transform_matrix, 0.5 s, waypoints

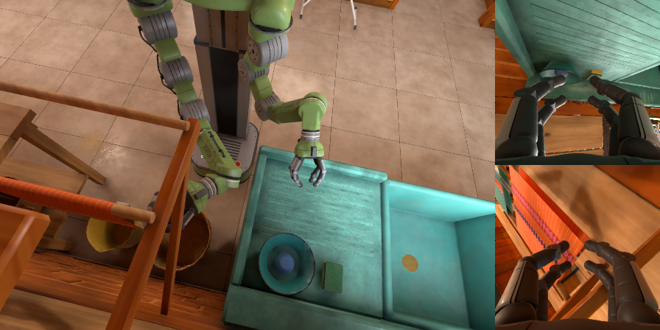R 727 36 347, 75 -54 37, 66 63 -42, 22, tips 18 -19 146, 18 18 146, -18 18 146, -18 -18 146. L 465 436 178, 72 19 -67, -28 96 -3, 35, tips 18 25 147, 18 -26 147, -18 -26 147, -18 26 147. Camera 790 251 938, -40 -4 -91, -21 98 6
right matrix: 0.003 0.656 0.755 0.727 -0.560 0.627 -0.542 0.036 -0.829 -0.421 0.369 0.347; gripper: 0.022; thumb: 0.018 -0.019 0.146; index: 0.018 0.018 0.146; middle: -0.018 0.018 0.146; ring: -0.018 -0.018 0.146
left matrix: -0.637 -0.284 0.716 0.465 -0.213 0.958 0.191 0.436 -0.741 -0.031 -0.671 0.178; gripper: 0.035; thumb: 0.018 0.025 0.147; index: 0.018 -0.026 0.147; middle: -0.018 -0.026 0.147; ring: -0.018 0.026 0.147

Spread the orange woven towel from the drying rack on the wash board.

right matrix: 0.003 0.656 0.755 0.727 -0.560 0.626 -0.542 0.031 -0.828 -0.422 0.369 0.351; gripper: 0.019; thumb: 0.018 -0.017 0.146; index: 0.018 0.016 0.146; middle: -0.018 0.016 0.146; ring: -0.018 -0.016 0.146
left gripper: 0.036; thumb: 0.018 0.026 0.147
